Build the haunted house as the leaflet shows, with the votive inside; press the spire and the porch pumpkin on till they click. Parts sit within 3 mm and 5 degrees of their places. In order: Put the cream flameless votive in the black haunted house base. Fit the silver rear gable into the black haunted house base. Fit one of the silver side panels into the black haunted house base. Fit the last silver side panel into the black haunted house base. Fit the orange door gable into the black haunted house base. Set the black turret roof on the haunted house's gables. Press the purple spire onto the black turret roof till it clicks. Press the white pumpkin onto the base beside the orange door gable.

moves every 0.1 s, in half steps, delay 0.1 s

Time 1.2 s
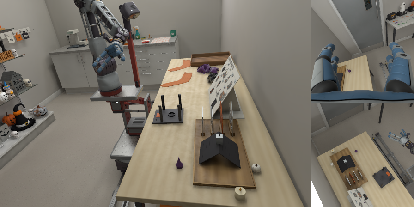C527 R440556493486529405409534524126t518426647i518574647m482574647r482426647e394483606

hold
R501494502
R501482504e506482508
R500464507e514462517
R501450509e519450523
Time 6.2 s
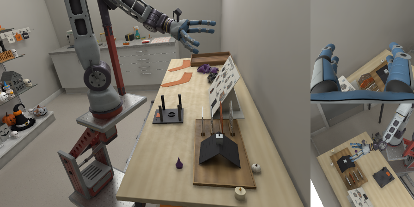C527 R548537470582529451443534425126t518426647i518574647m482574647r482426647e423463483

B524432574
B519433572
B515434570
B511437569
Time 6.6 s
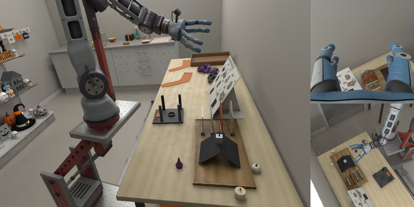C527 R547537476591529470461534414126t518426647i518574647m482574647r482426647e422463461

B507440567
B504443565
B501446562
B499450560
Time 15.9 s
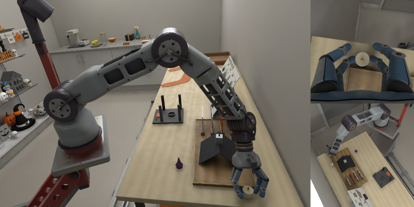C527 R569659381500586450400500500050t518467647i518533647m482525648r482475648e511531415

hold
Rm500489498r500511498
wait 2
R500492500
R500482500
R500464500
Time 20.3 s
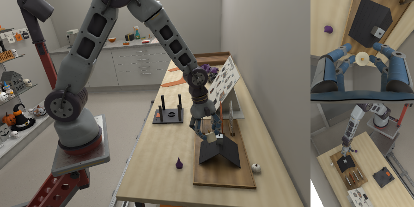C527 R541624428518598499596483521050t518467647i518533647m482524649r482476649e476485425

R480500541526560493500
R480500541526562493500
R477500542524562492500
R477498542520558492500
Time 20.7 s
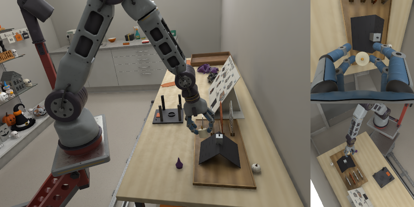C527 R537624437526596508594477474050t518467647i518533647m482524649r482476649e473482427

R486500529512536495500
hold
R502500501502502501500
hold
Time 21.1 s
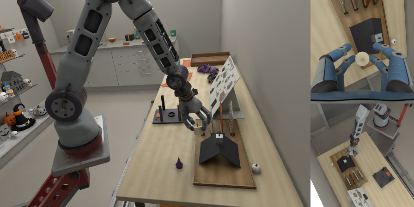C527 R535624442530595508585477453050t518467647i518533647m482524649r482476649e471481430

R500498500
R498498504500502500500
R491500522506524496500
R482500542514548494500
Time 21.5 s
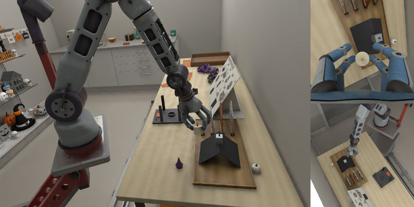C527 R535623442530595508584477451050t518467647i518533647m482524649r482476649e471481430

R475500557520560492500
R475500561520562490500
R475500566520560487500
R476498568516560486500
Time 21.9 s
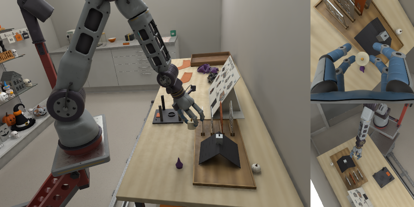C527 R530623454539592506554482418050t518467647i518533647m482524649r482476649e468480437

R476498573513558486500
R476500577509554486500
R478500578503552488500
R478500581503552490500
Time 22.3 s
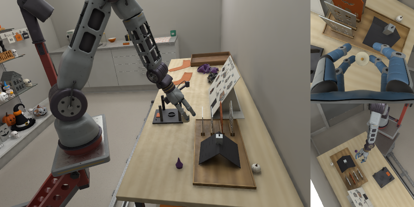C527 R525623469549587495515486402050t518467647i518533647m482524649r482476649e464481450

R478498585504552493500
R478498591504552495500
R480498601506552501500
R480500610510550507500
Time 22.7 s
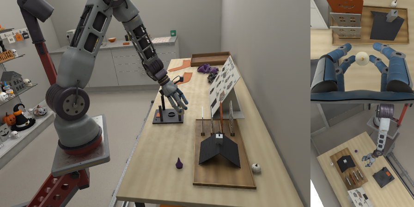C527 R520623486548585479478488403050t518467647i518533647m482524649r482476649e460485466

R478500618515540510500
R477500625515526510500
R479502625513504504500
R480510619512484499500
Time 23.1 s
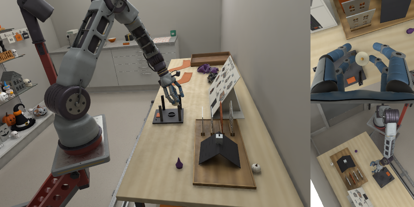C527 R516623511537590476455495411050t518467647i518533647m482524649r482476649e457491478

R480526606508468493500
R484546592503458488500
R487566567499460488500
R491578545499470493500
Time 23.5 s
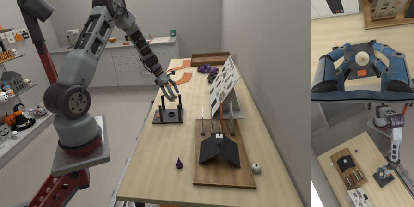C527 R512629533546588489477500403050t518467647i518533647m482524649r482476649e454498489

R496582522499482497500
R498576508
R500556500
R500536500
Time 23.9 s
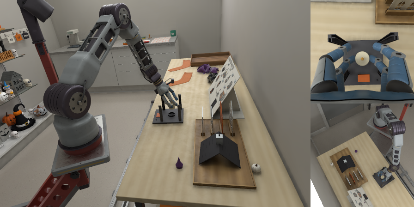C527 R511645537549587493487499401050t518467647i518533647m482524649r482476649e456509498

hold
R501504498
hold
R500500500
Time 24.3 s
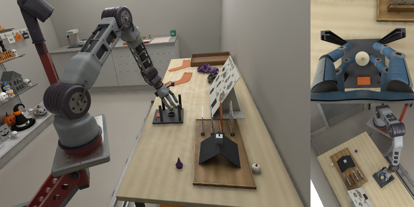C527 R511648537549587493487499401050t518467647i518533647m482524649r482476649e457512499

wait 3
R498504499
R496508498
R492514498499500497500
R489520499500502496500
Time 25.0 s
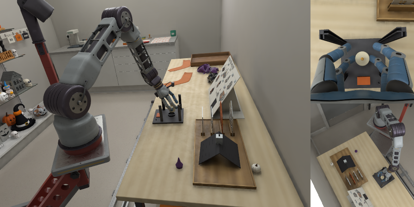C527 R511649537549587493487499401050t518467647i518533647m482524649r482476649e457513500

R492522498
R495522497
R498518499
R499516502
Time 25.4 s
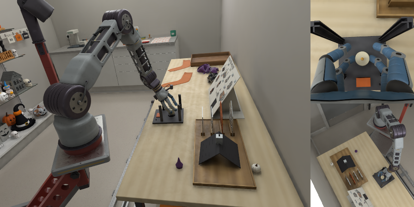C527 R509653536550586493486500401050t518467647i518533647m482524649r482476649e457516502

R500512500
R500508500
hold
hold
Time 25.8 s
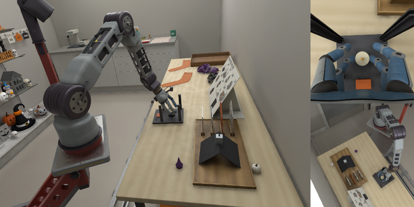C527 R509656537550586493487500401050t518467647i518533647m482524649r482476649e458518503

hold
Rm500494499r500505499
Rm500499500r500501500
Rt500499500i500501500m500501500r500499500
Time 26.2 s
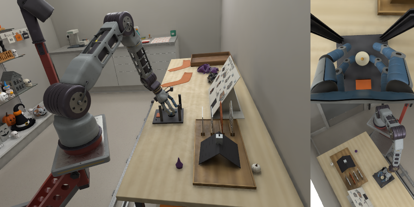C527 R509656537550586493487500401050t518467647i518533647m482525649r482475649e458518503

hold
Rt500498500i500502500m500501500r500499500
Rt500498500i500502500m500501500r500499500
Rt500495500i500506500m500505499r500495499
Rt500494500i500506500m500507498r500493498
Rt500496500m500508498r500492498
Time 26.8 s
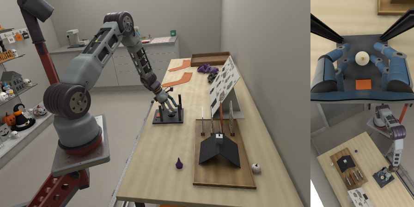C527 R509656537550586493487500401058t518463647i518537647m482528649r482472649e458518503

Rt500499500i500501500m500508499r500493499
Rt500502500i500499500m500505499r500495499
Rt500503500i500498500
Rt500503500i500497500r500499500
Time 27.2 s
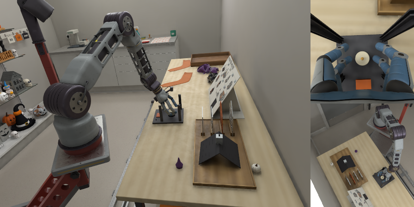C527 R509656537550586493487500401061t518462647i518539647m482536647r482464647e458518503

Ri500497500
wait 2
R500484500t500502500i500498500m500498500r500502500
R500462500t500506500i500495500m500495500r500505500
R504428497501498498500t500509500i500492500m500491500r500509500
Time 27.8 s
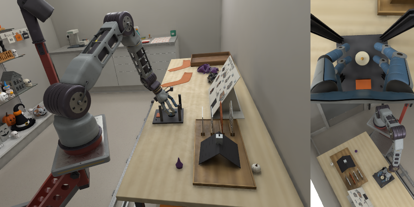C527 R509655537550586493487500401056t518464647i518536647m482536647r482464647e457517503

R508406493503496499500t500511500i500490500m500489500r500511500
R523394480504488500500t500511500i500488500m500488500r500512500
R540396468504480502500t500511500i500488500m500488500r500512500
R559408453503470499500t500506500i500489500m500495500r500506500
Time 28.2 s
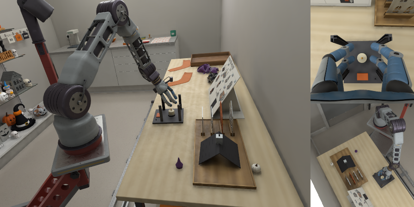C527 R511637535551586497491502400035t518475647i518527647m482526647r482474647e455503494

R570422443503464499500t500505500i500495500m500494500r500506500
R583440436505458498500t500503499i500498499m500497499r500504499
R590452430505452498500t500507498i500493497m500490497r500510497
R591466427506450501500t500501500i500498500m500498500r500502500
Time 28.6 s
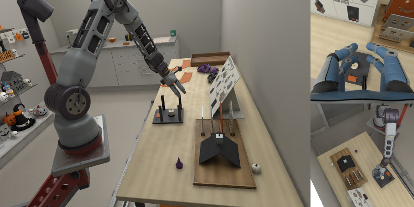C527 R525620525551585512516505401018t518483647i518518647m482518647r482482647e459490475

R595472424505448503500
R603472421506444501500r500497501
R612468417504438500500
R611468418500434500500
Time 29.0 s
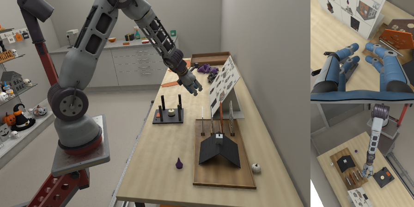C527 R545614510541585533551508415015t518485647i518516647m482515646r482485647e469487457

R603472421493434501500
R603478421487430498500
R607482418487426494500
R596510427492432494500
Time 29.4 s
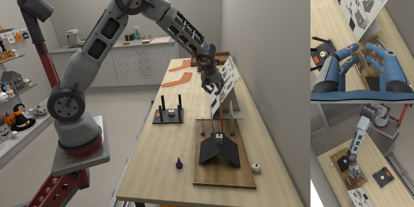C527 R567608494522586545585506448015t518484647i518516647m482516647r482484647e484494443

R572542444500446496500
R543558467504468497500
R518546486503486499500
R503524499
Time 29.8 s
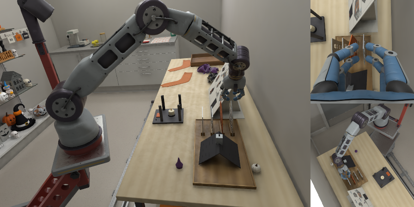C527 R582614481506587549599502484015t518484647i518516647m482516647r482484647e499510436

hold
hold
hold
hold
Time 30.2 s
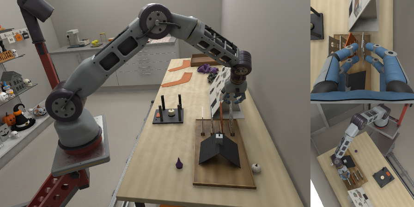C527 R582617481505587549599502486015t518484647i518516647m482516647r482484647e500512436

R501506503502500501500
R501514503
R499526502
R498534504
R501540503502500501500
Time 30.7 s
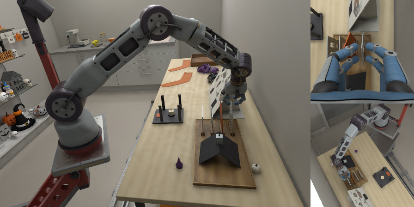C527 R582620482505587550599502486015t518484647i518516647m482516647r482484647e501514436

R502538501
R501530498
R500520500
R500510500
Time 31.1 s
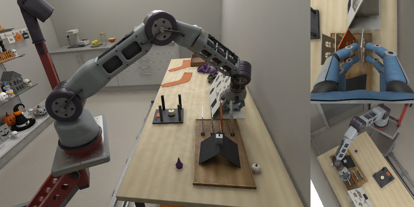C527 R583628482505586551599503486015t518484647i518516647m482516647r482484647e504518437

hold
hold
hold
Rt500504500i500496500m500496500r500503500
Rt500506500i500495500m500495500r500505500
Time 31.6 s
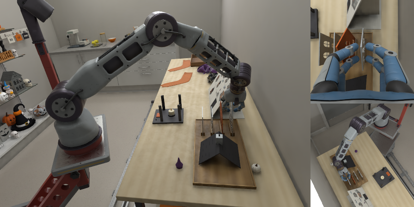C527 R583629482505586551599503486015t518484647i518516647m482516647r482484647e504519437

Ri500495500m500495500
Rt500506500i500495500m500495500r500505500
Rt500506500i500495500m500495500r500505500
Rt500506500i500495500m500495500r500505500
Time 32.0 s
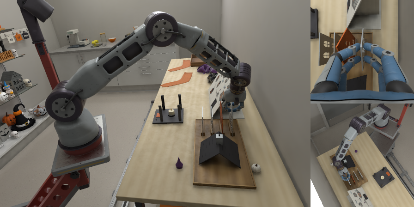C527 R583629482505586551599503486002t518491647i518510647m482510647r482490647e504519437

Rt500501500i500497500m500499500r500505500
Rt500504498i500495498m500495498r500504499
R500494500t500509495i500487494m500487494r500510495
R500486500t500515493i500480490m500480490r500517491
R499468502t500515492i500479489m500479489r500518490
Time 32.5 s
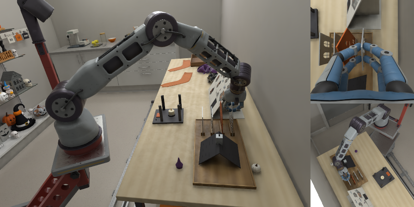C527 R583628482505586551599503486000t518493647i518508647m482509647r482493647e504519437

R497452501i500480489
R497448501m500481490
R498462499
R500478500
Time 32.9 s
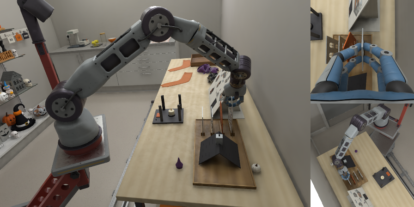C527 R582620482505586551599503486000t518494647i518508647m482507646r482494646e502514436

R500490500
hold
hold
hold
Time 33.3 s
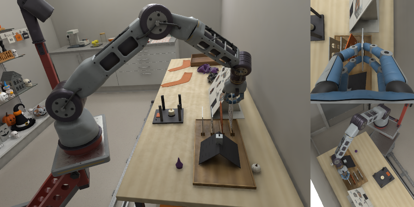C527 R582617482505586550599503486000t518494647i518508647m482507646r482494646e501513436

R500482500
R500458500
R496422503
R493398505
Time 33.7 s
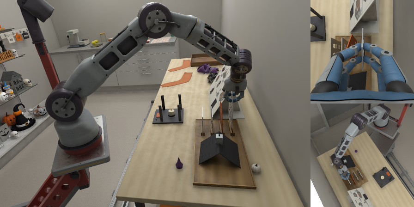C527 R582614482505586551599503486000t518494647i518508647m482507646r482494646e499511436

R482382514
R473382523
R456390536500498500500
R441402549
